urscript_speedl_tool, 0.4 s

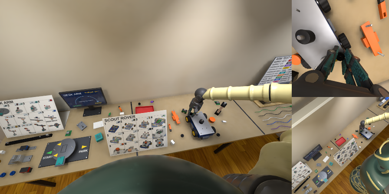R 382 804 552, 0 100 0, -81 0 59, 20. Base. Camera 1666, 0 74 67, 100 0 0

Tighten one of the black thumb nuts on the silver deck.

speedl(in_tool([0.000, 0.000, 0.000, 0.00, 0.00, 0.18]), a=5)
rq_move(228)
set_base([0.000, 0.000, 0.000])
